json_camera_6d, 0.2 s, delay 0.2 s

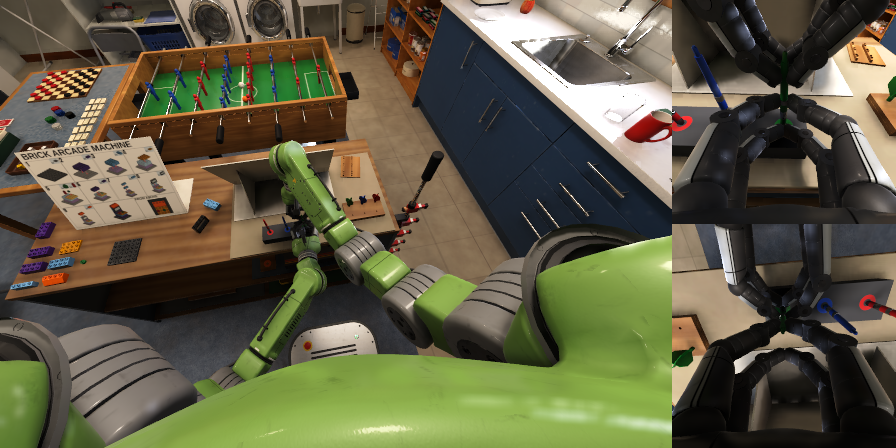R -122 -41 790, 0 49 87, -99 12 -7, 1, tips 18 -9 146, 18 8 146, -18 6 146, -18 -5 146. L -117 6 822, -17 -63 76, 98 -16 9, 1, tips 18 8 146, 18 -9 146, -18 -5 145, -18 5 145. Base. Camera 1550, 0 -49 -87
{"right": {"position": [-0.122, -0.041, 0.790], "rotation": [0.137, 0.861, -0.489, -0.991, 0.119, -0.069], "gripper": 0.001, "thumb": [0.018, -0.009, 0.146], "index": [0.018, 0.008, 0.146], "middle": [-0.018, 0.006, 0.146], "ring": [-0.018, -0.005, 0.146]}, "left": {"position": [-0.117, 0.006, 0.822], "rotation": [-0.064, -0.759, -0.648, 0.982, -0.162, 0.092], "gripper": 0.001, "thumb": [0.018, 0.008, 0.146], "index": [0.018, -0.009, 0.146], "middle": [-0.018, -0.005, 0.145], "ring": [-0.018, 0.005, 0.145]}, "base": [0.000, 0.000, 0.000]}

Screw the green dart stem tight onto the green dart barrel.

{"right": {"position": [-0.112, -0.039, 0.790], "rotation": [-0.430, 0.784, -0.447, -0.903, -0.374, 0.212], "gripper": 0.001, "thumb": [0.018, 0.006, 0.139], "index": [0.018, -0.014, 0.134], "middle": [-0.018, -0.016, 0.134], "ring": [-0.018, 0.016, 0.134]}, "left": {"position": [-0.116, 0.007, 0.822], "rotation": [-0.064, -0.757, -0.651, 0.983, -0.162, 0.092], "gripper": 0.000, "thumb": [0.018, -0.012, 0.135], "index": [0.018, 0.020, 0.129], "middle": [-0.018, 0.019, 0.130], "ring": [-0.018, -0.021, 0.129]}, "base": [0.000, 0.000, 0.000]}
